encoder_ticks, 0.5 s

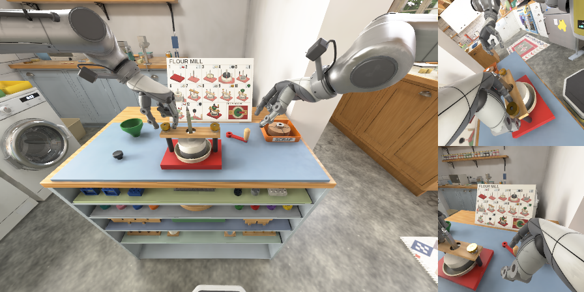R joints 117 85 -95 121 -83 42 -102, 519 -112 183, 0 58 -82, 100 -1 0, 28, tips 14 20 134, 17 81 135, 6 47 80, -11 44 71. L joints 114 79 -91 115 139 -58 -35, 533 179 144, -1 1 -100, -7 100 1, 22, tips 14 -24 134, 16 -78 135, 7 -47 80, -11 -43 71. Torso joints 553. Camera 140 2 382, 77 1 -63, 2 -100 0
3374,3011,971,3423,1109,2523,892,28,14,20,134,17,81,135,6,47,80,-11,44,71,3342,2942,1012,3355,3629,1392,1647,22,14,-24,134,16,-78,135,7,-47,80,-11,-43,71,553

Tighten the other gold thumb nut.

3373,3010,971,3423,1108,2522,892,28,14,20,134,17,81,135,6,47,79,-11,44,71,3531,2986,770,3595,3074,1534,2612,23,14,-24,134,16,-78,135,6,-47,80,-11,-43,71,553
